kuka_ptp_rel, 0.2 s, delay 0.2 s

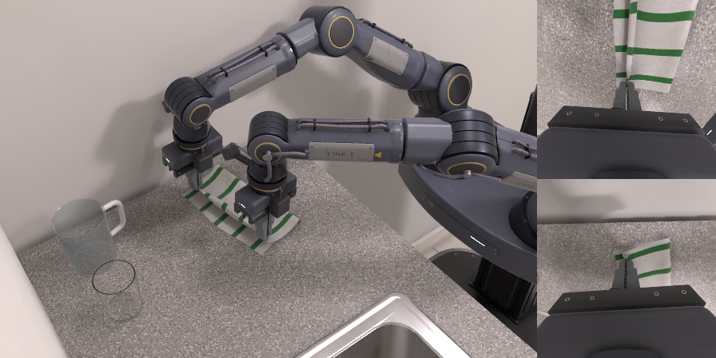R joints 1 51 0 44 -30 85 87, 637 -315 953, 0 -16 -99, -100 -7 1, 2. L joints -32 71 10 29 -26 87 -43, 600 -121 951, 8 -5 -100, -98 -17 -7, 3. Torso joints 449. Camera 987 526 1797, -39 -62 -69, -82 57 -5

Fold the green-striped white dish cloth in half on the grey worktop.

R: PTP_REL {A1 0.05, A2 0.14, A3 -0.05, A4 0.05, A5 -0.02, A6 -0.25, A7 0.05}
R: GRIP(0.0)
L: PTP_REL {A1 0.04, A2 -0.08, A3 -0.09, A4 0.53, A5 -0.13, A6 -0.70, A7 0.17}
L: GRIP(5.3)
